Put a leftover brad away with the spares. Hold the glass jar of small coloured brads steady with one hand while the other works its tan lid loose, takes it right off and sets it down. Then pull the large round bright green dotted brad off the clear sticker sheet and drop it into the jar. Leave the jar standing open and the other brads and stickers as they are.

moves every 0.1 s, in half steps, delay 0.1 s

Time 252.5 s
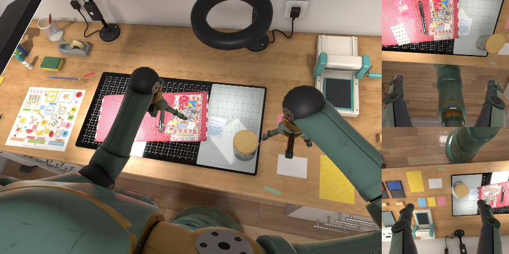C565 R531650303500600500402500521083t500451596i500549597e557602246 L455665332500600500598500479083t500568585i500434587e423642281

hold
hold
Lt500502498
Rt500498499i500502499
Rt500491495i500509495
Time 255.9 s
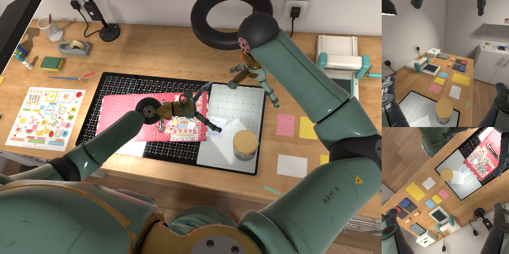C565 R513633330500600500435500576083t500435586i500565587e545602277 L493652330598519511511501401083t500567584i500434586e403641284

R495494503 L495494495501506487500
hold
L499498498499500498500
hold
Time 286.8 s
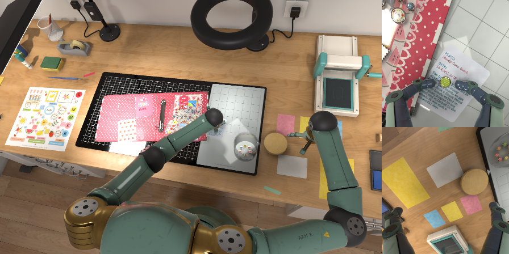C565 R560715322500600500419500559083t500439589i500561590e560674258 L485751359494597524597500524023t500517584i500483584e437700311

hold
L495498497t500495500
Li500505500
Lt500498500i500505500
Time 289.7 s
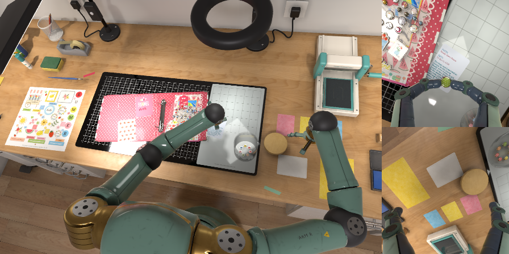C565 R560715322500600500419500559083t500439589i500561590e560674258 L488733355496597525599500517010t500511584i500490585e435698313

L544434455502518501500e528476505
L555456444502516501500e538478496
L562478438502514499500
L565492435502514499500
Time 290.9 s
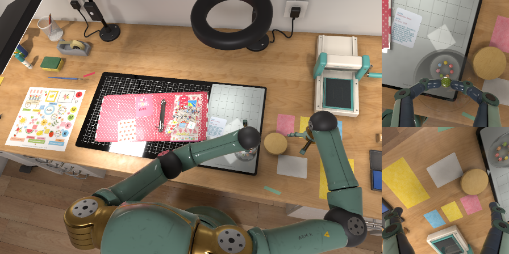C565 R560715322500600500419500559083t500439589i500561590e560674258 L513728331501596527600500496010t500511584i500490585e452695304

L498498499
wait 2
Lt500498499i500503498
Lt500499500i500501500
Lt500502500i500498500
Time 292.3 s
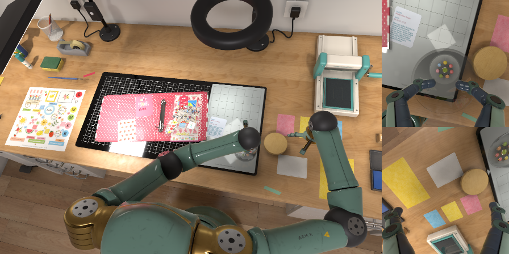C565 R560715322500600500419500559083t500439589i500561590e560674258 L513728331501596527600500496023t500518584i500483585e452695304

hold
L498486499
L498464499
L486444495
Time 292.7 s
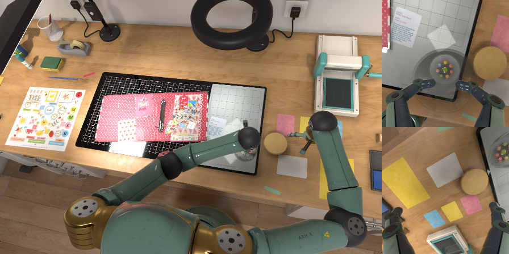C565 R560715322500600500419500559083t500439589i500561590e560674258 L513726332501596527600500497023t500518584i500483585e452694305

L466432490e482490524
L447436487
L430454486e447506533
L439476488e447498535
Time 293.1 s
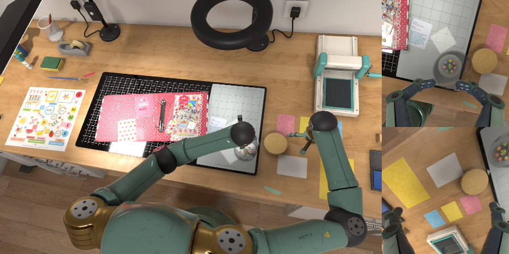C565 R560715322500600500419500559083t500439589i500561590e560674258 L505713330501596527600500496023t500518584i500483585e444694311

L467490494e473492522
hold
hold
hold
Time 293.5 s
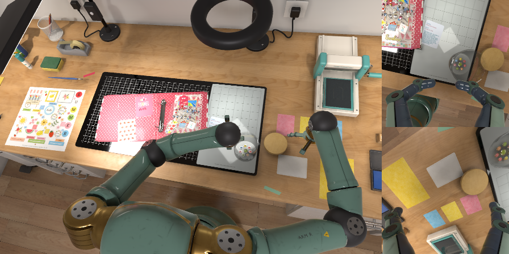C565 R560715322500600500419500559083t500439589i500561590e560674258 L499711329501596527600500497023t500518584i500483585e440693314

hold
hold
hold
hold
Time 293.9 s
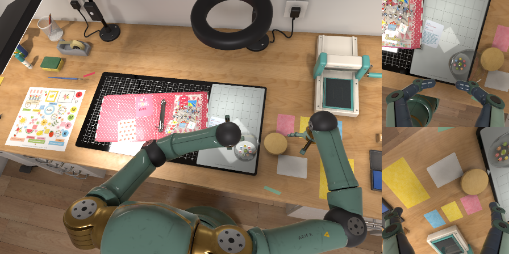C565 R560715322500600500419500559083t500439589i500561590e560674258 L499711329501596527600500496023t500518584i500483585e440693314

hold
hold
hold
hold
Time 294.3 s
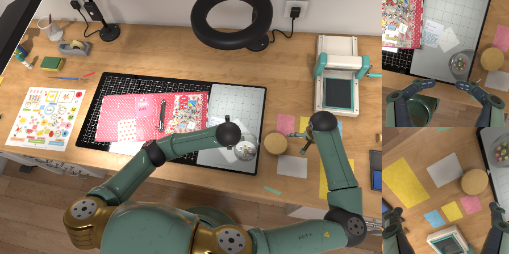C565 R560715322500600500419500559083t500439589i500561590e560674258 L499711329501596527600500496023t500518584i500483585e440693314

done
